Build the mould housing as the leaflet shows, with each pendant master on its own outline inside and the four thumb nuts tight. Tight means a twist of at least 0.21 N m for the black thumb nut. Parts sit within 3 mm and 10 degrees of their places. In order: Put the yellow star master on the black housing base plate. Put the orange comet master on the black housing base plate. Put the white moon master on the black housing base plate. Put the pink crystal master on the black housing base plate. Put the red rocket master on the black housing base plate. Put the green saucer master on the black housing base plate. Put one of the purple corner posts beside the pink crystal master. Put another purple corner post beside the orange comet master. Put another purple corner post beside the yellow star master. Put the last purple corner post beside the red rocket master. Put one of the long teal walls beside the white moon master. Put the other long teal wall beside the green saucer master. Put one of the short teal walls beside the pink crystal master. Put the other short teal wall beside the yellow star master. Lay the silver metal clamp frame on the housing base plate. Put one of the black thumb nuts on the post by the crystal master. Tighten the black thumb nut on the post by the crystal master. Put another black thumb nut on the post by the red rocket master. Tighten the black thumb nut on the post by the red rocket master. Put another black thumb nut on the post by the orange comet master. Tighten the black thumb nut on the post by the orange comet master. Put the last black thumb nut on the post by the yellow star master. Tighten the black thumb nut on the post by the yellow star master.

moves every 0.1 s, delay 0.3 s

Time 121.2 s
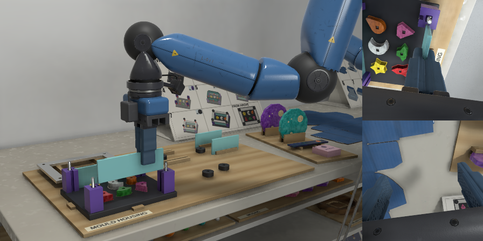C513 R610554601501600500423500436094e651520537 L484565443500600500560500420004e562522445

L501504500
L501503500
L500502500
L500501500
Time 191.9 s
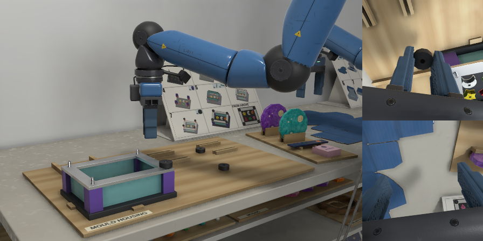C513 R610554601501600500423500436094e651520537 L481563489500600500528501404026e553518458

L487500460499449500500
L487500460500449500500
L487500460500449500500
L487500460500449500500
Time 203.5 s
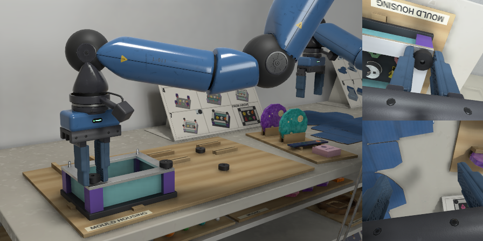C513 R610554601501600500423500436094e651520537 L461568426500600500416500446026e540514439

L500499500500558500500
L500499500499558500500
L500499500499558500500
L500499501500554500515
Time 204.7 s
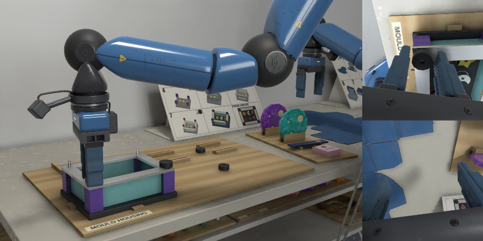C513 R610555601501600500423500436094e651520537 L461568427500600500460500592036e540513439

L501500500500444500500
L501499500500442500500
L500499500500442500500
L500500500500442500500
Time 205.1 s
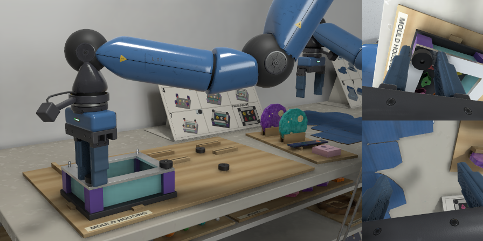C513 R610554601501600500423500436094e651520537 L461568427500600500423500564036e540513439

L500500500500442500500
L501499500500442500500
L501499500500442500500
L500500500500442500500
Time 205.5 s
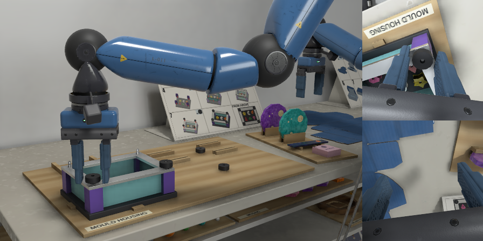C513 R610554601501600500423500436094e651520537 L461568427500600500402500480036e540513439

L500500500500442500500
L500500500500442500500
L500500500501442500500
L500499500501442500500
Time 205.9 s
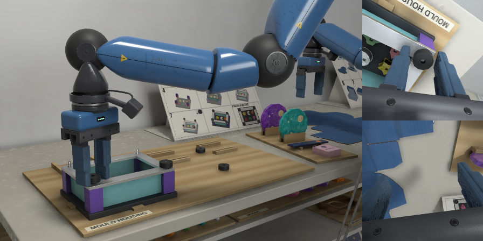C513 R610554601501600500423500436094e651520537 L461568426500600500453500412036e540513439

L500499499500442500500
L500500499500442500500
L500500500500442500500
L500500500500442500500
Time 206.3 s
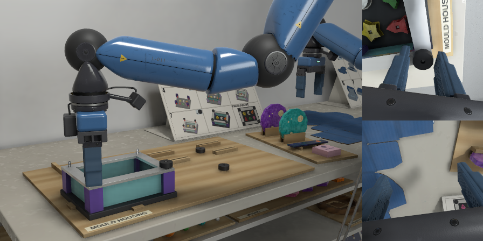C513 R610554601501600500423500436094e651520537 L461568426500600500539500408036e540513439

L500500500500442500500
L500499500500442500500
L500499500500442500500
L500500500500442500500
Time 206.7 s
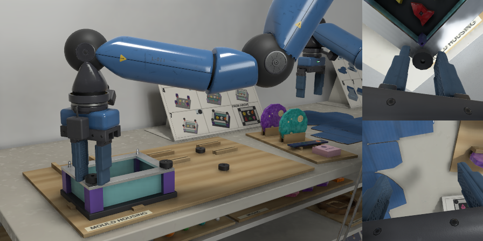C513 R610554601501600500423500436094e651520537 L461568427500600500596500472036e540513439

L501500500500442500500
L500500500500442500500
L500500500500442500500
L500499500500446500464
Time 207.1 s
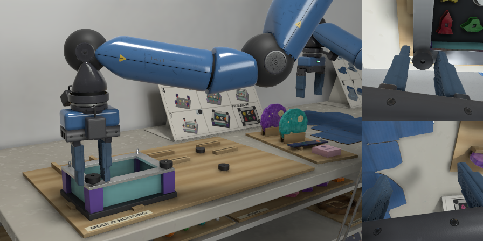C513 R610554601501600500423500436094e651520537 L461568427500600500582500557036e540513439

L501500500500466500500
hold
L500500500
hold
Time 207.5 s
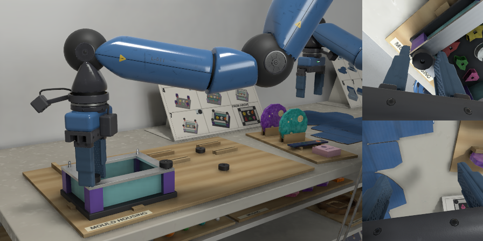C513 R610554601501600500423500436094e651520537 L461568427500600500516500599036e540513439

hold
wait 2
L500499500500524500500
L500499500500549500500
L500499500500557500500
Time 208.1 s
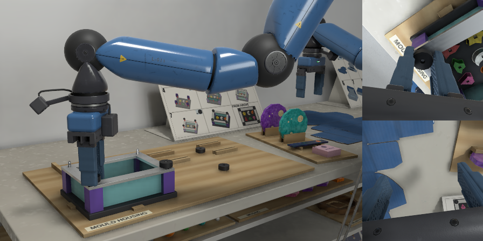C513 R610554601501600500423500436094e651520537 L461568427500600500512500599026e540513439

L500499500500558501500
L500499500500558501500
L500499500500558501500
L501499500500558500500
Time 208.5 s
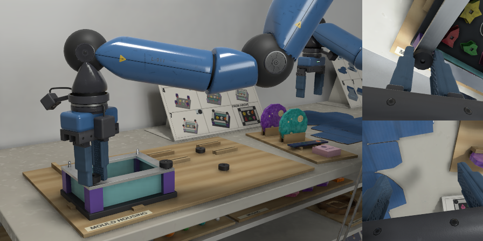C513 R610554601501600500423500436094e651520537 L461568427501600500565500576026e540513439

L501499500500558500500
L501499500500558500500
L501499500500558500500
L501500500500558500500
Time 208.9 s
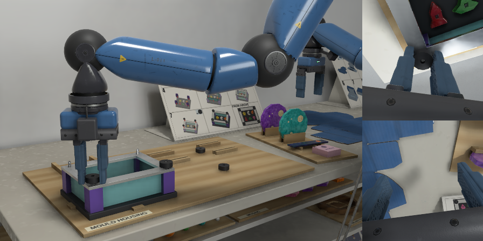C513 R610554601501600500423500436094e651520537 L461568427500600500600500498026e540513439

L501500500500558500500
L501500500500559500500
L501500500500559500500
L501500500500558500500
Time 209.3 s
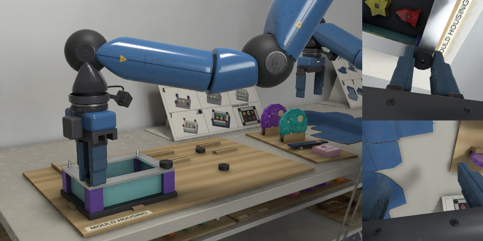C513 R610554601501600500423500436094e651520537 L461568426500600500562500422026e540513439

L501500500500558500500
L501500500500558500500
L501500500500558500500
L500500500500558500500
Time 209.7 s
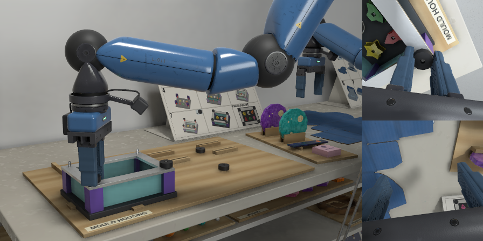C513 R610555601501600500423500436094e651520537 L461568426500600500478500402026e540513439

L500500500500558500500
L500500500500558500500
L500500500500558500500
L500500500500558500500
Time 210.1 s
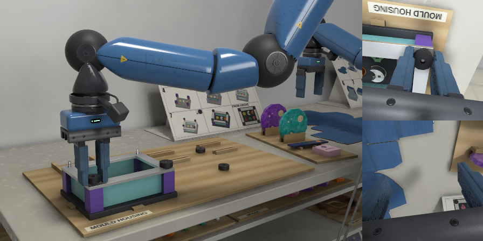C513 R610554601501600500423500436094e651520537 L461568427500600500411500455026e540513439

L500500500500558500500
L500500500500558500500
L500500500500554500514
L500500500500534500510
